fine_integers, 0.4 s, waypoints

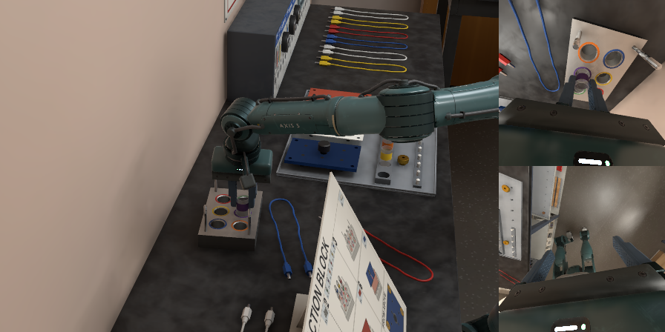R 382 -165 327, 0 0 -100, 0 -100 0, 110. L 256 715 63, 18 -9 -98, 44 90 0, 24. Base. Camera -882 1143 889, 79 -31 -52, -35 -94 2
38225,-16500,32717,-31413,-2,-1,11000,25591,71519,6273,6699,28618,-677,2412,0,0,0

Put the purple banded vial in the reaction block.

38215,-16515,32692,-31414,1,0,11000,25593,71518,5916,6709,28621,-675,3910,0,-2,-2
